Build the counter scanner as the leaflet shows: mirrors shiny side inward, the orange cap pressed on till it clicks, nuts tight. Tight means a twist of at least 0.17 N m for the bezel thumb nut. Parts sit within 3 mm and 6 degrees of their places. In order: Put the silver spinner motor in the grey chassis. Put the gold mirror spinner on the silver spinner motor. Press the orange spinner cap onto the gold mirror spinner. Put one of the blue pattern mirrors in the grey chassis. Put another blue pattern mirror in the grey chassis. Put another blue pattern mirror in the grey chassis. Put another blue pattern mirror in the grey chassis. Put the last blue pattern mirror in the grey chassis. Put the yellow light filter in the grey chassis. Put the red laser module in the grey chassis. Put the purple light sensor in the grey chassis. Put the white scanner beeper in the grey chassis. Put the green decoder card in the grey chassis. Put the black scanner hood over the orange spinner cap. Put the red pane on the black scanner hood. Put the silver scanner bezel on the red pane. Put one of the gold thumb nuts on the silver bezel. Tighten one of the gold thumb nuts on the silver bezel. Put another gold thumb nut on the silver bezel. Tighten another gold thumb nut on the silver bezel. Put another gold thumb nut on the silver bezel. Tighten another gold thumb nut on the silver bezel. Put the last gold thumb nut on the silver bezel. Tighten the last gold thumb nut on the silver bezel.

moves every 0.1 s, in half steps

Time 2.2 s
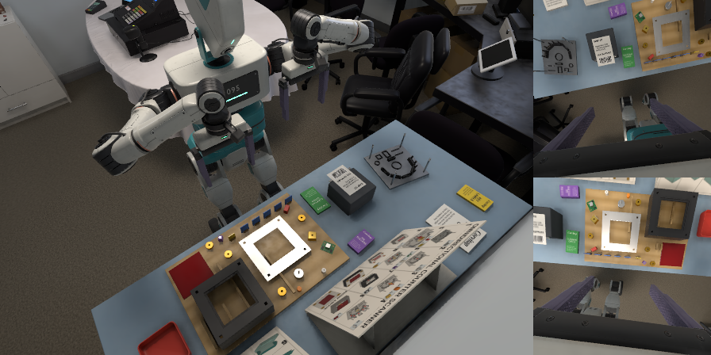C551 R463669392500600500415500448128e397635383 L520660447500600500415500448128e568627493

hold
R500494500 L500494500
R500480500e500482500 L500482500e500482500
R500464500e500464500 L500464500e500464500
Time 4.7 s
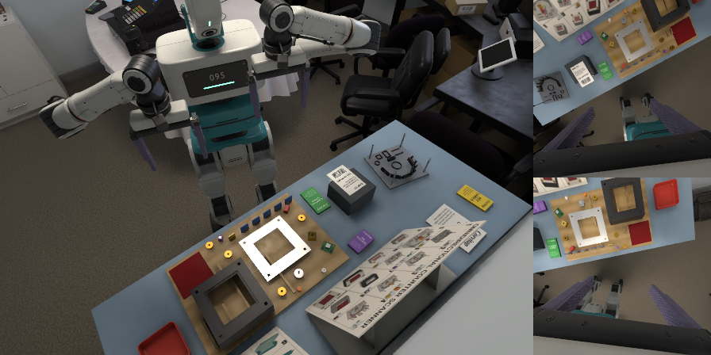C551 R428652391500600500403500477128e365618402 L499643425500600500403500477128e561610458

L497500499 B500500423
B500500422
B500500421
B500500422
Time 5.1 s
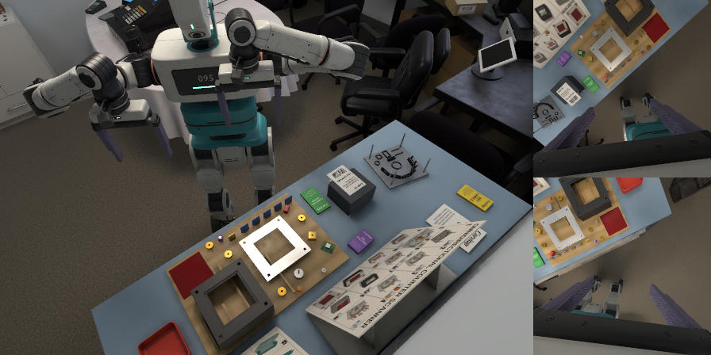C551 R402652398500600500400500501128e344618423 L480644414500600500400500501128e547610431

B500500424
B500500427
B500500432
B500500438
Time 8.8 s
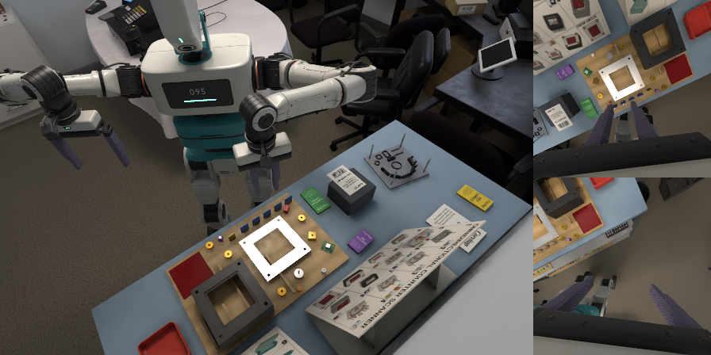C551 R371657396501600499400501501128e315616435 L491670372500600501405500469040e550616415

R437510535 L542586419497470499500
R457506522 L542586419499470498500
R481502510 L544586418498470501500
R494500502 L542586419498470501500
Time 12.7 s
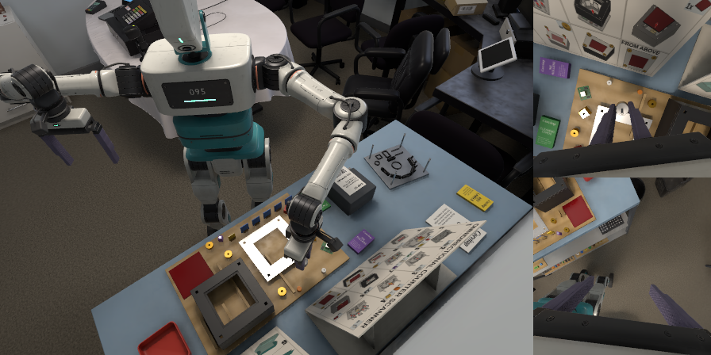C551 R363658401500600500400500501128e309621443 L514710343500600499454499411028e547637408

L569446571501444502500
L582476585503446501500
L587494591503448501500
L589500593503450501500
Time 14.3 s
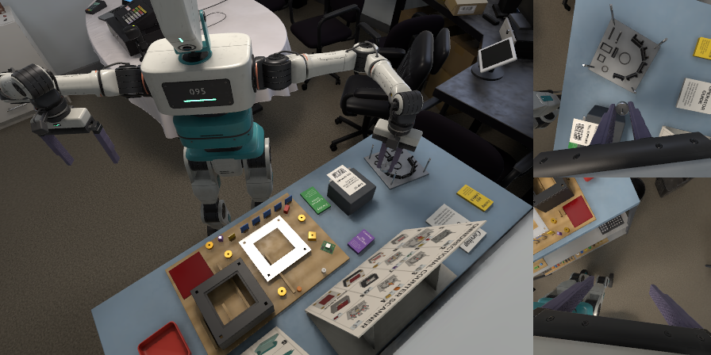C551 R364658401500600500400500501128e309621443 L590705422499600500587500451028e574645493

L586510590502450499500e477512560
L582524585502446499500e479514548
L569550571501456497500e483512536
L549580549499476498500e488512523
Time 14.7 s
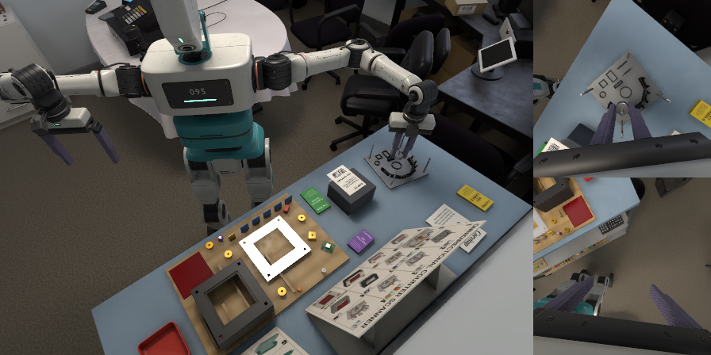C551 R364658401500600500400500501128e309621443 L606713439499600500599501483028e570648504

L530584529499492498500e495510509
L514566512e497508503
L503538503
L500516500
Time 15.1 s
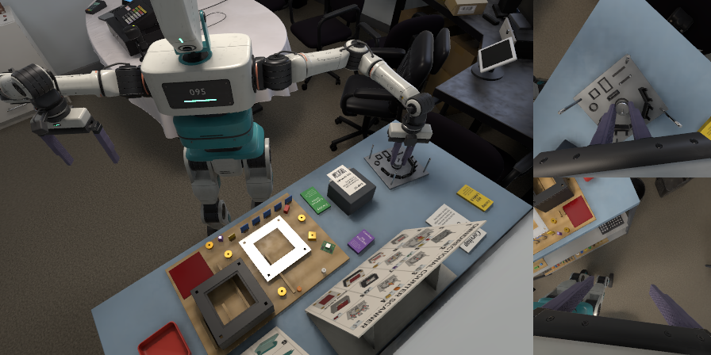C551 R364658401500600500400500501128e309621443 L608725441500600500599500485028e569650505

L498502501500500500500
hold
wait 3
L502502499
L502504499
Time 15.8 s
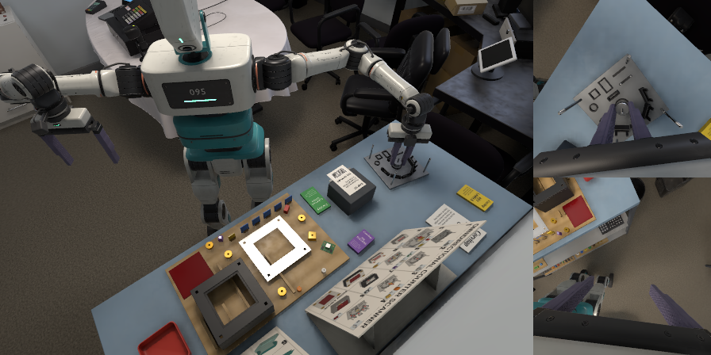C551 R364658401500600500400500501128e309621443 L608726441500600500599500485028e569650505

L502506499
L500508500
L500508500
L500508500
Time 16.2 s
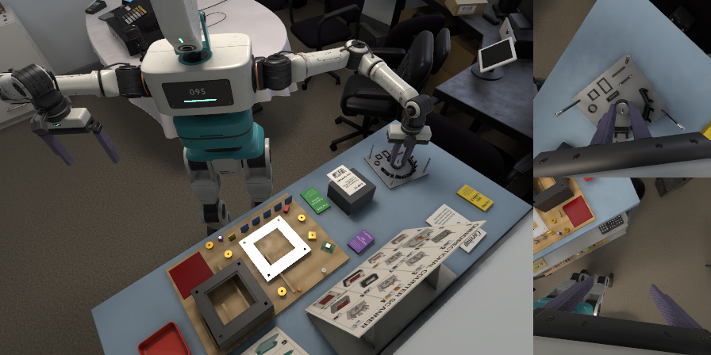C551 R364658401500600500400500501128e309621443 L609727441500600500599500485028e569650505

hold
hold
L500502500500500500515
L500502500500500500510
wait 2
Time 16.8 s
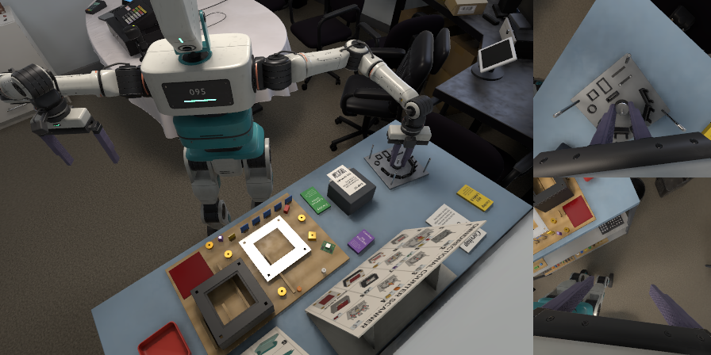C551 R363658401500600500400500501128e309621443 L609728441500600500599500485036e569650505

hold
hold
L500496500
L500478500500496500500
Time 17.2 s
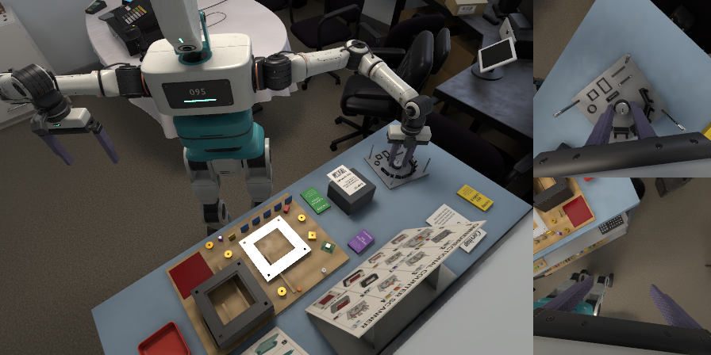C551 R364658401500600500400500501128e309621443 L609727441500600500599500485038e569650505

L497454497500490500500e499498503
L483428485500472500500e499496503
L464412472500454500500e505494491
L438430450503448501500e511492480
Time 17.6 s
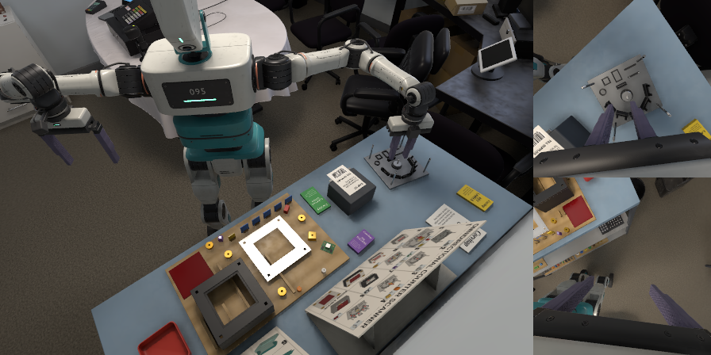C551 R364658401500600500400500501128e309621443 L605713438500600499600500505038e569649505

L416458431501446502500e516494467
L405482421500448500500e519496457
L402496418501452502500e522492445
L399500417501454502500e524486433
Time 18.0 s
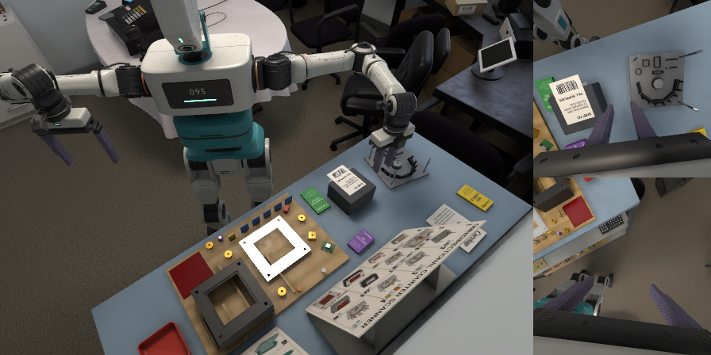C551 R364658401500600500400500501128e309621443 L583708420500600500588500547038e573647496

L399502417501454502500e523484425
L400500418498452501500
L400500418498452501500
L400500418499454503500
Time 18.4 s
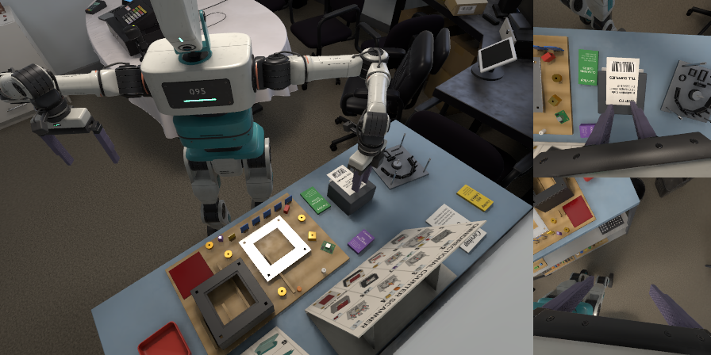C551 R364658401500600500400500501128e309621443 L561708402501600500567499574038e577643477

L401500416499454503500
L402500418498452501500
L402500418498452501500
L400504418498452501500
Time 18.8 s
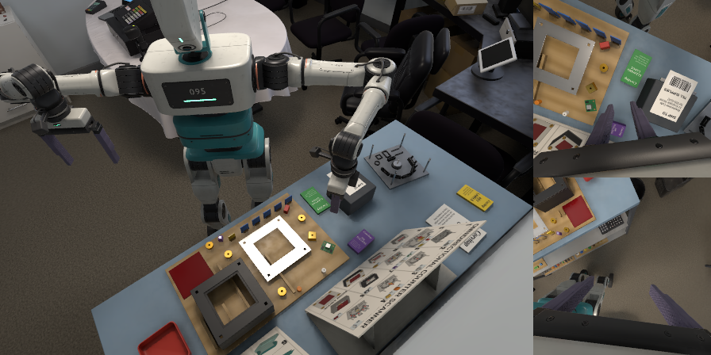C551 R364658401499600500400499501128e309621443 L539708383500600500537500593038e576637452

L404514421498452501500e462482390
L419540432498460501500e457488403
L439562448498472501500e462506425
L466562471498484501500e478518459
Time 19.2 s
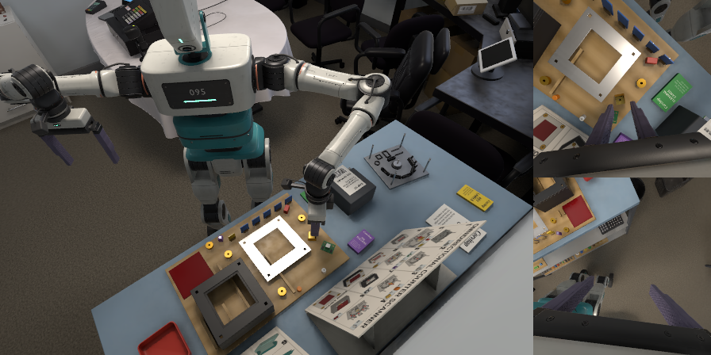C551 R363658400500600500400500501128e309621443 L523717370501600501511499599038e567635430

L489550489e491516484
L501528497e500504500
Le500502500
hold
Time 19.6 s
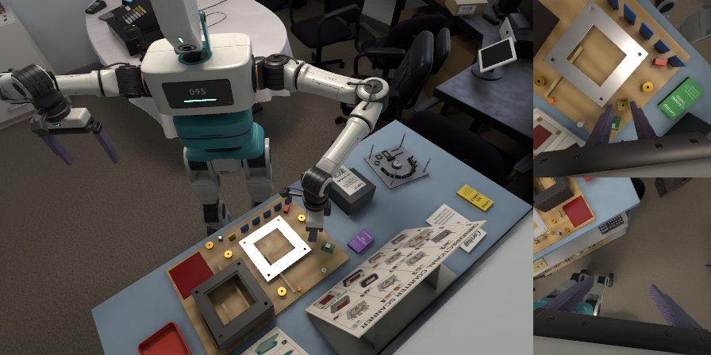C551 R364658401500600500400500501128e309621443 L522722369500600500510500599038e565637428

hold
hold
hold
L498512501501500502503
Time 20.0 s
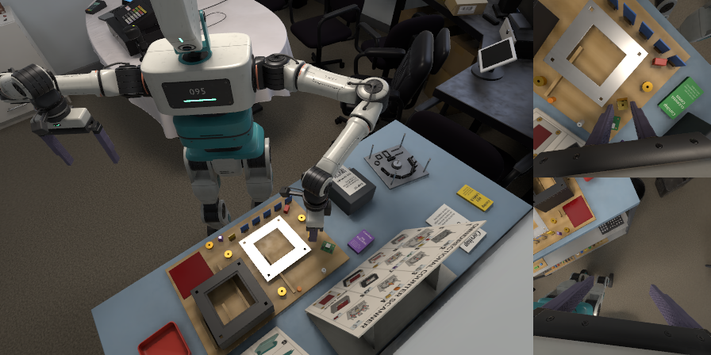C551 R364658401500600500400500501128e309621443 L522723369500600500510500599038e566637428

L499526503
L499530503
L501526502
L500514500
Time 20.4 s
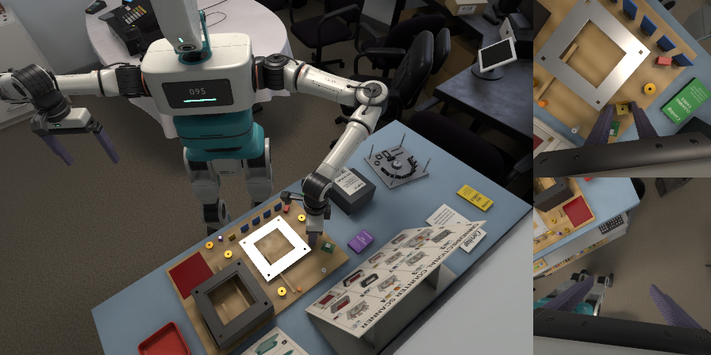C551 R364658401500600500400500501128e309621443 L522729370500600500510500599041e565639427

L500504500500500500496
hold
hold
L500500500500500500506
hold
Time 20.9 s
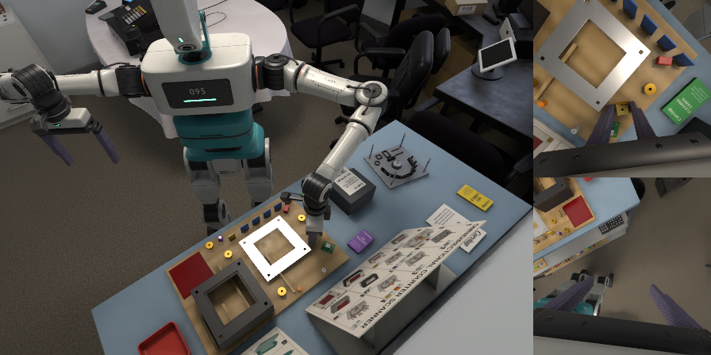C551 R364658401500600500400500501128e309621443 L522729370500600500510500599037e565639427

hold
hold
L500500500500500500477
hold
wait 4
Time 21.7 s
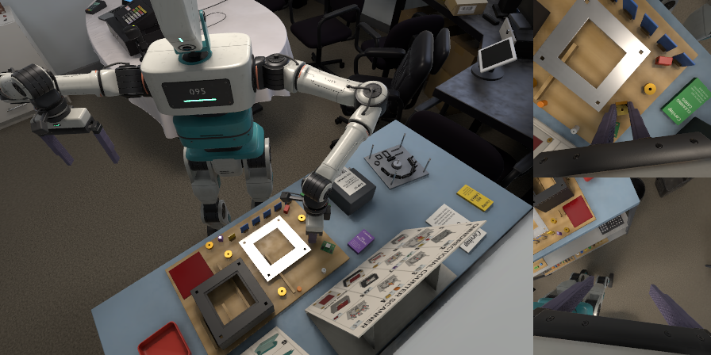C551 R364658401500600500400500501128e309621443 L522729370500600500510500599026e565639427

L500490500500502500500
L501470502500506500500
L508444508500514500500
L520416516500526500500
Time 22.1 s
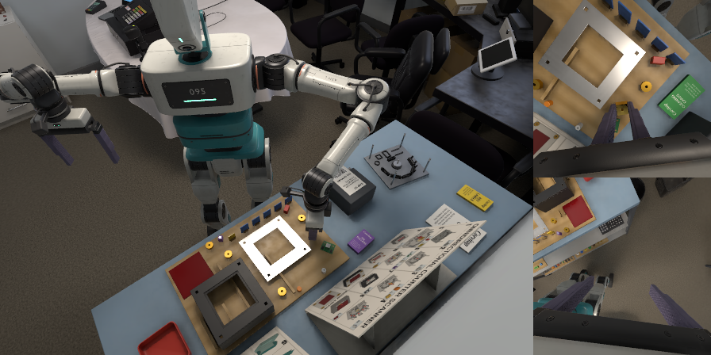C551 R364658401500600500400500501128e309621443 L523722370500600500516500599026e566637429

L542414532500534500500
L567434556502536499500
L587462572502534499500
L596486579502532499500
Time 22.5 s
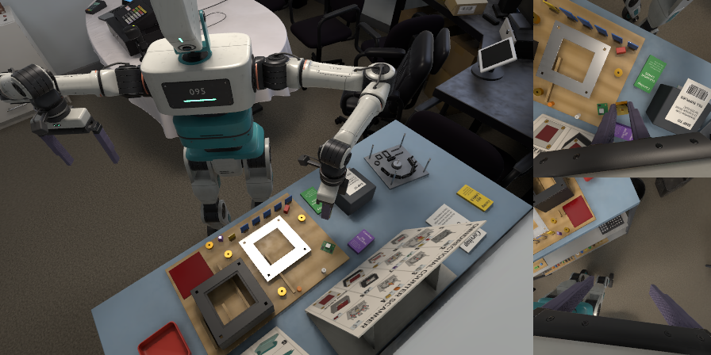C551 R363658401500600500400500501128e309621443 L533708379500600500538501593026e574636446

L599498580502530499500
L597502580502530499500
L597502580502530499500
L597500580500530500500e495530606
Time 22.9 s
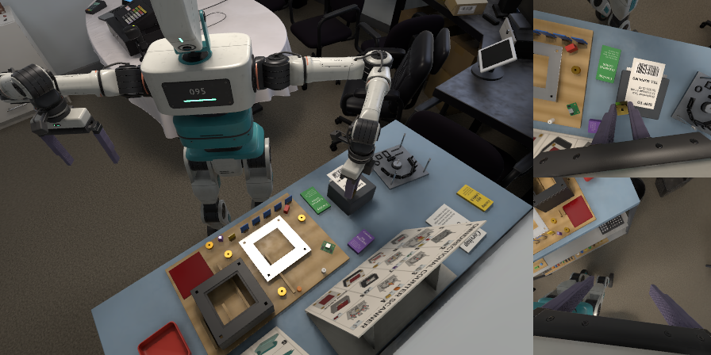C551 R364658401500600500400500501128e309621443 L557707399499600500560501580026e578641471

L599500580499530498500e489534596
L597500580501532497500
L597500580502532499500
L597502580502530499500
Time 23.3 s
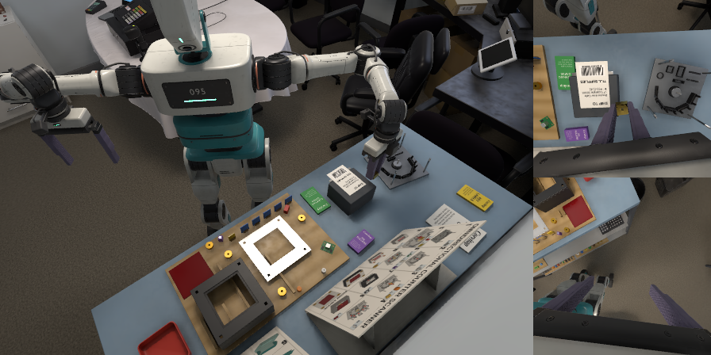C551 R364658401500600500400500501128e309621443 L579707417499600499577501563026e574647492

L599502580501530497500e479516557
L599502580501532497500e480516545
L592514574502530499500
L583534567501528497500
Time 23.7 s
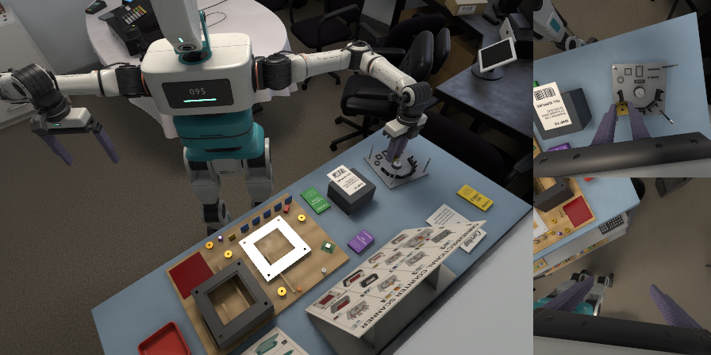C551 R364658401500600500400500501128e309621443 L598708432499600500588501547026e570649502

L562546550499520498500
L533546527e495508509
L512534508501502497500e497510503
L503516501
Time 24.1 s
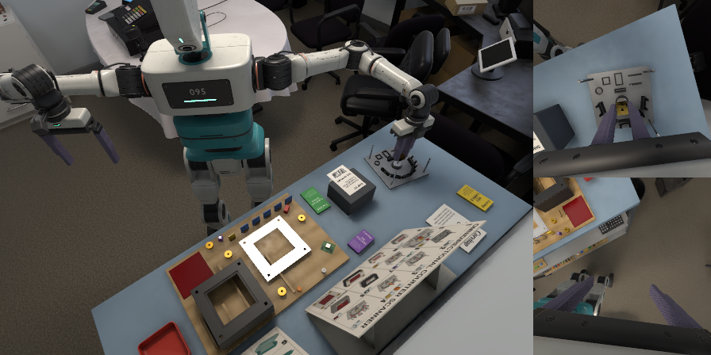C551 R364658401500600500400500501128e309621443 L609718441500600500593500536026e569650505

hold
hold
hold
L497502499
L497504499
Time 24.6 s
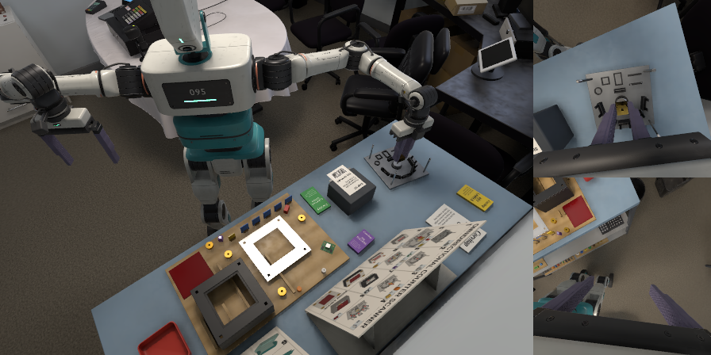C551 R364658401500600500400500501128e309621443 L609719441500600500593500536026e569650505

L499506498
L500508500
L500510500
L500510500
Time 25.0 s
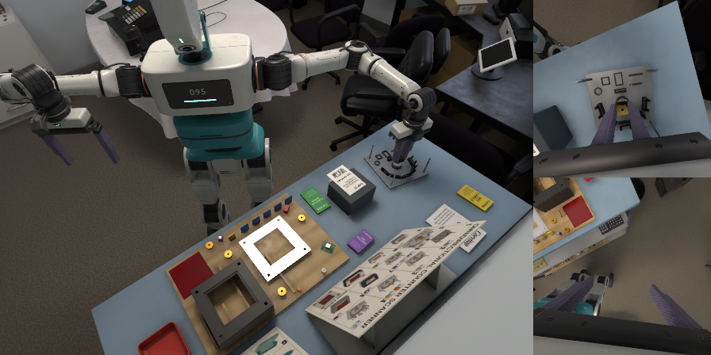C551 R364658401500600500400500501128e309621443 L608720441500600500593500536026e569650505

L500510500
L500510500
L500508500
L500508500
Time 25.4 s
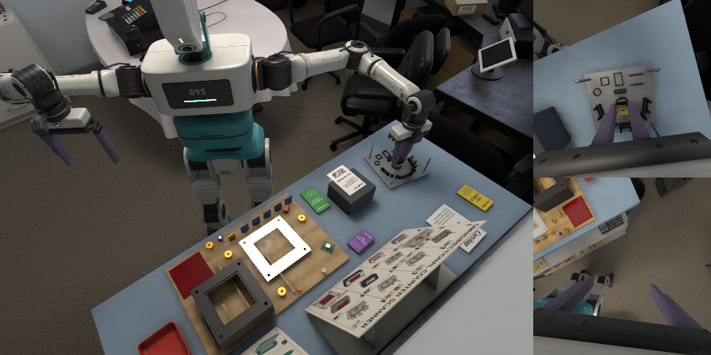C551 R364658401500600500400500501128e309621443 L608722441500600500593500536026e569650505

L500510500
L500510500
L500508500
L500508500
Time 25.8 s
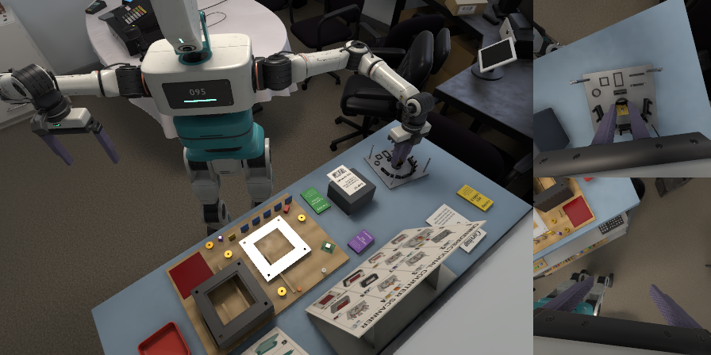C551 R364658401500600500400500501128e309621443 L608724441500600500593500536026e569650505

hold
L500502500
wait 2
L500502500500498500514
L500502500498498501508
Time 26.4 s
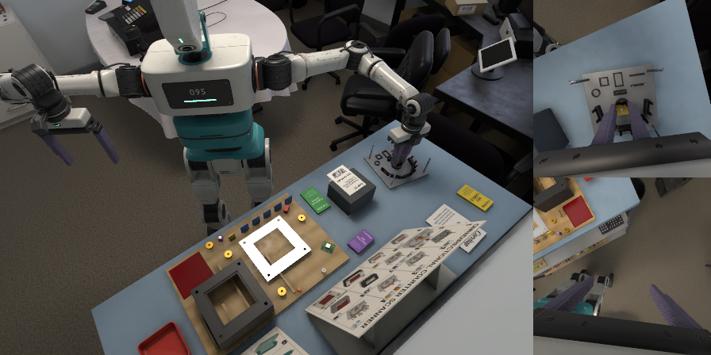C551 R363658401500600500400500501128e309621443 L608725441500600500593500537026e569650505

hold
L500502500500500500500
hold
hold
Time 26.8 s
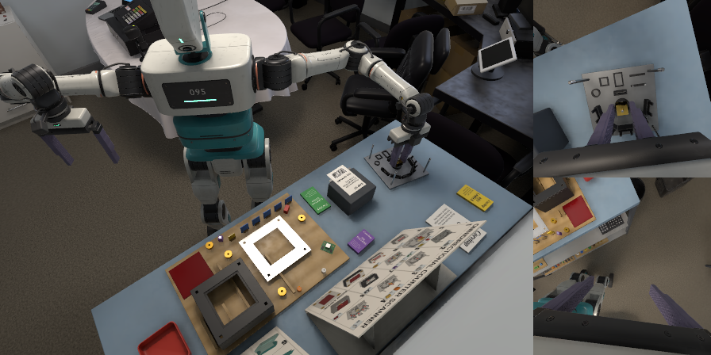C551 R364658401500600500400500501128e309621443 L608725441500600500593500537034e569651505

L500488500500502500500
L500466500500506500500
L492440491500514500500e500496500
L478416474500528500500e506494489
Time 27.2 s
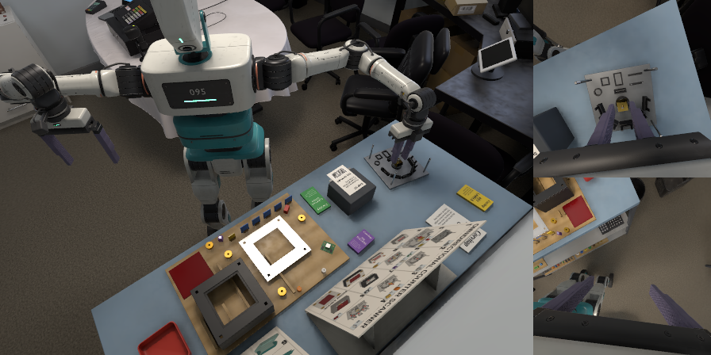C551 R364658401500600500400500501128e309621443 L608720441500600500594500534034e569650505

L460418452500540500500e513492475
L437444429501544502500
L421472412501542502500
L416490405502538499500
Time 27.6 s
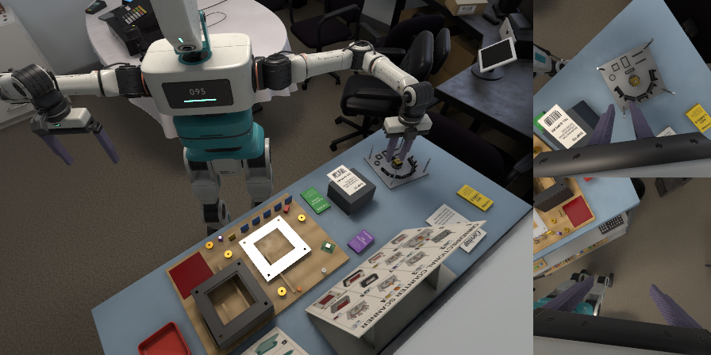C551 R363658401500600500400500501128e309621443 L598705429500600499600500505034e573647497

L416498403500536500500
L416500403499534503500
L416500403499534503500
L416500403500536500500
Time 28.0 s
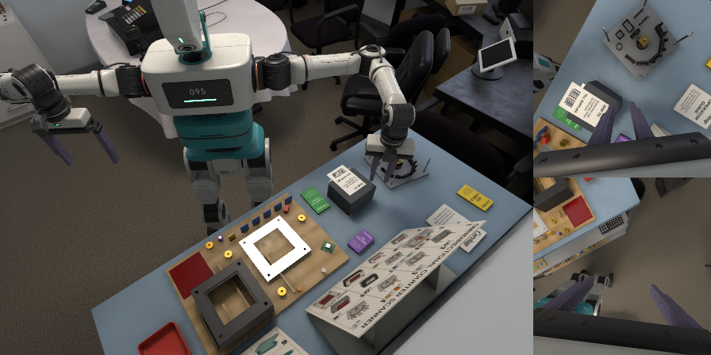C551 R364658401499600500400499501128e309621443 L577705405500600500597500475034e577642480

L416500405498536501500
L416500405498536501500
L416500403498536501500
L416500403498534501500e477478390
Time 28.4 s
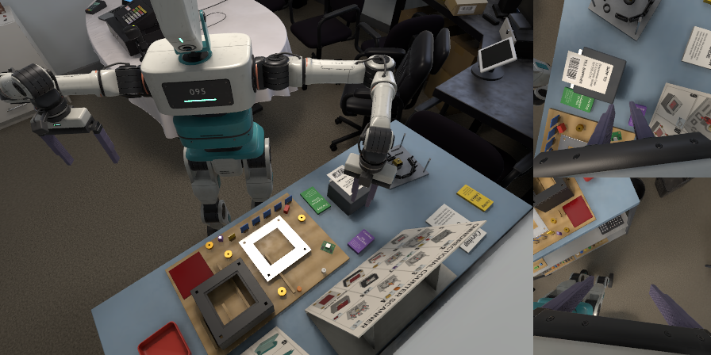C551 R364658401499600500400499501128e309621443 L558705384500600500586500449034e577638456

L418498404498534501500e468476390
L418498404498536501500e459478393
L416500405498536501500
L416498403498536501500
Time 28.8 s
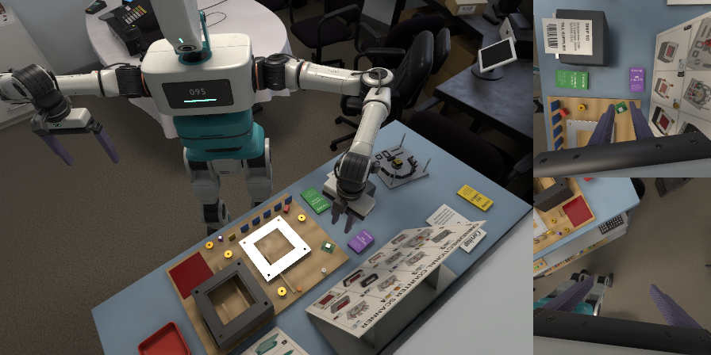C551 R363658401499600500400499501128e309621443 L540705363500600500569500428034e568634432

L416500405498534501500
L416500405498534501500
L416504405498536501500
L419514406497540499500
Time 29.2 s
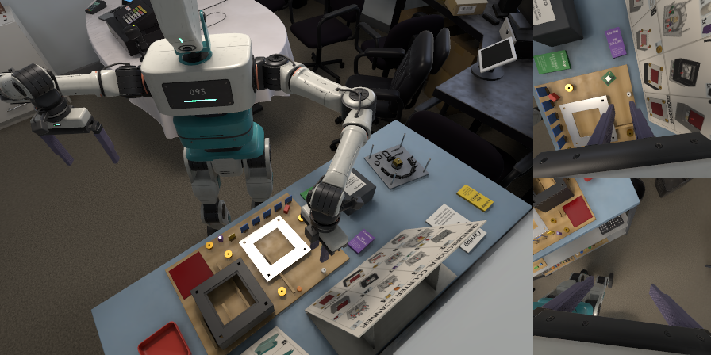C551 R364658401499600500400499501128e309621443 L524705344499600501551501414034e550633411

L430538417497534499500
L447568436497522499500
L468578461497512499500
L488566481
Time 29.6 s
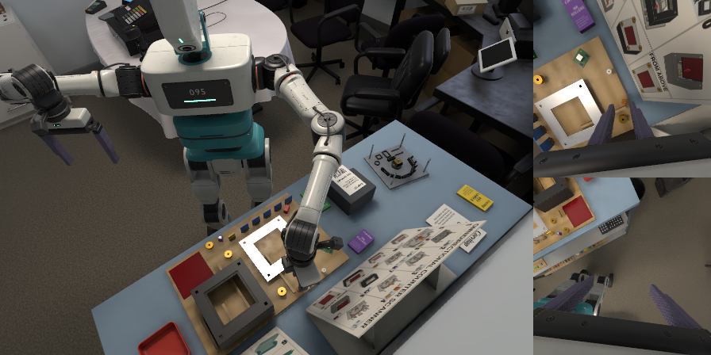C551 R363658401499600500400499501128e309621443 L508717328500600501530501405034e531641399

L499542494
L504518498
hold
hold
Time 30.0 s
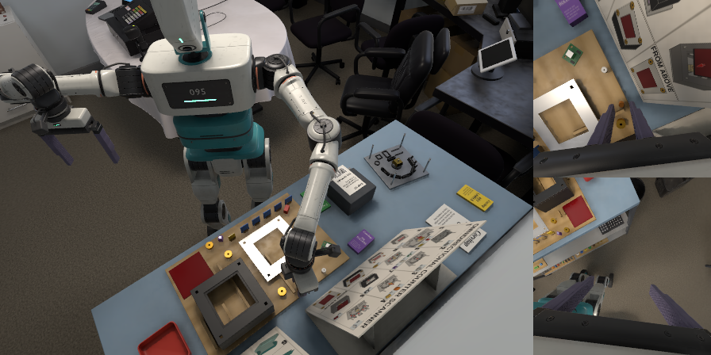C551 R364658401500600500400500501128e309621443 L508723327500600500530500405034e529644398

hold
L501512502501498502490
L501522502
L501526502500500500500
